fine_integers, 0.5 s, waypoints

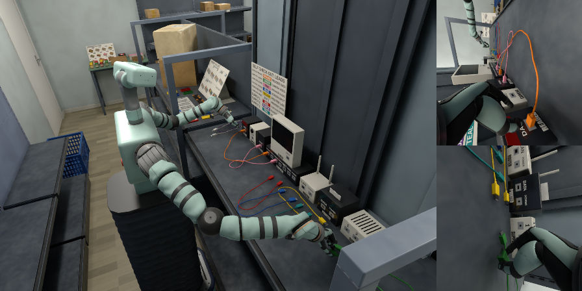R 528 -657 41, 23 -48 -85, 90 43 0, 4, tips 11 26 104, 14 49 106, 6 37 55. L 585 268 89, 66 0 -75, 0 100 0, 14, tips 14 -20 104, 13 -58 106, 6 -36 62. Base. Camera -10 -1087 882, 27 80 -53, 93 -36 -7
52821,-65669,4149,14057,22319,-4080,384,1123,2642,10394,1435,4892,10562,560,3680,5532,58501,26792,8904,-19,24237,-24,1407,1356,-2035,10407,1319,-5777,10551,553,-3626,6238,0,0,0

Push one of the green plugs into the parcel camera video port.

50635,-64459,15168,13880,22584,-3892,0,1526,4144,9845,1562,3412,9964,561,3780,5245,58463,26836,8903,-25,24231,-35,1465,1377,-2055,10403,1310,-5770,10547,549,-3618,6239,2,4,1
